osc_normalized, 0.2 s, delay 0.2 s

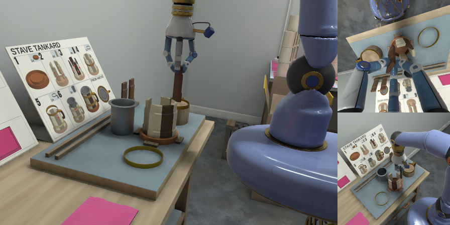R 416 -32 1042, -1 -1 -100, 71 71 -1, 4, tips 0 -18 146, 5 3 145, -5 3 145. Base. Camera 179 833 1220, 26 -91 -33, -95 -31 9

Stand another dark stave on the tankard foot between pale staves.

[0.002, 0.000, -0.159, 0.000, 0.000, 0.000, 0.88, 0.000, 0.000, 0.000, 0.000, 0.000, 0.000, 0.000, 0.000, 0.000, 0.000, 0.000, 0.000]
